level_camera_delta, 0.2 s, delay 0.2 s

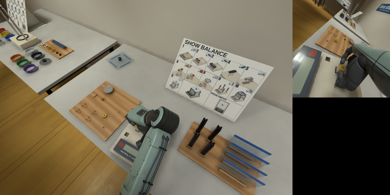R -57 611 291, -3 100 3, -67 -4 74, 14, tips 19 33 128, 28 79 131, 8 53 87, -13 50 78. Base. Camera 661, -2 79 61, 100 3 0

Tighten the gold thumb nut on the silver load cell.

R500500500500500500488t490509499i508490499m500500499r500500500 B500500500
